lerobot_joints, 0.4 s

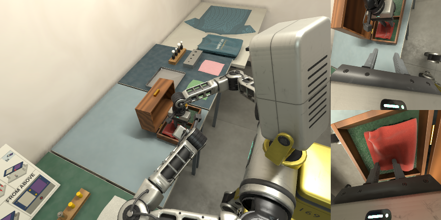R joints 66 46 -82 91 -106 82 134, 464 -233 28, -1 0 -100, 100 2 -1, 35. L joints 80 21 -84 126 51 -78 10, 370 -65 195, 43 -44 -79, -88 -2 -47, 44. Torso joints 469. Base. Camera 159 388 910, 36 -58 -73, -88 -47 -6
{"right_j1.pos": 66.0, "right_j2.pos": 45.6, "right_j3.pos": -81.6, "right_j4.pos": 91.0, "right_j5.pos": -106.5, "right_j6.pos": 82.2, "right_j7.pos": 134.2, "right_grip.pos": 32, "left_j1.pos": 79.5, "left_j2.pos": 20.6, "left_j3.pos": -83.7, "left_j4.pos": 125.7, "left_j5.pos": 51.1, "left_j6.pos": -77.7, "left_j7.pos": 9.9, "left_grip.pos": 40, "t1.pos": 469.1, "forward.pos": 0.0, "left.pos": 0.0, "turn_left.pos": 0.0}

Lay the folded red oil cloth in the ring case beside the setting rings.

{"right_j1.pos": 67.2, "right_j2.pos": 46.5, "right_j3.pos": -81.0, "right_j4.pos": 92.8, "right_j5.pos": -105.4, "right_j6.pos": 84.0, "right_j7.pos": 134.6, "right_grip.pos": 32, "left_j1.pos": 79.6, "left_j2.pos": 20.6, "left_j3.pos": -83.7, "left_j4.pos": 125.8, "left_j5.pos": 51.1, "left_j6.pos": -77.8, "left_j7.pos": 9.9, "left_grip.pos": 41, "t1.pos": 469.0, "forward.pos": 0.0, "left.pos": 0.0, "turn_left.pos": 0.0}
